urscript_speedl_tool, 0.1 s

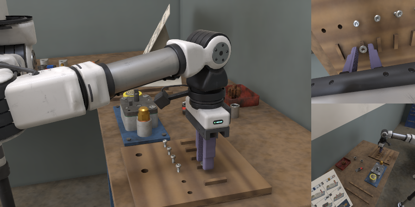R 88 347 579, 0 100 0, -24 0 97, 24. Base. Camera 383, -1 36 93, 100 3 0

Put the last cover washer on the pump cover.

speedl(in_tool([0.000, 0.000, 0.004, 0.00, 0.00, 0.00]), a=5)
rq_move(211)
set_base([0.000, 0.000, 0.00])
